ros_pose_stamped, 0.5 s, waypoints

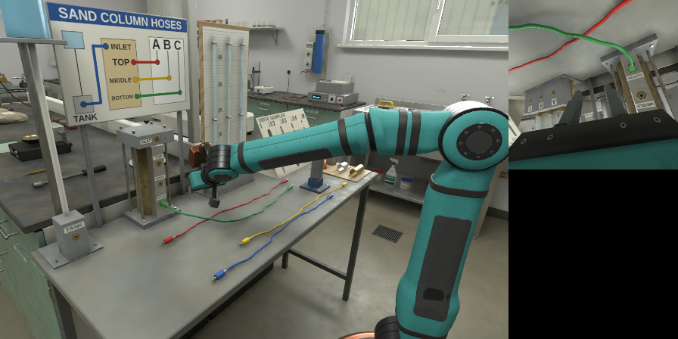R 720 115 949, 72 -24 -65, 32 95 1, 40. Base. Camera 26 725 1371, 57 -74 -36, -78 -62 4
pose: {position: {x: 0.7199, y: 0.1154, z: 0.9493}, orientation: {x: 0.149, y: 0.895, z: -0.066, w: 0.416}}
gripper: {position: 0.0404}
base: {forward: 0.0000, left: 0.0000, turn_left: 0.000}

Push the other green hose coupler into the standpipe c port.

pose: {position: {x: 0.6760, y: -0.0890, z: 0.9461}, orientation: {x: 0.432, y: 0.798, z: -0.199, w: 0.370}}
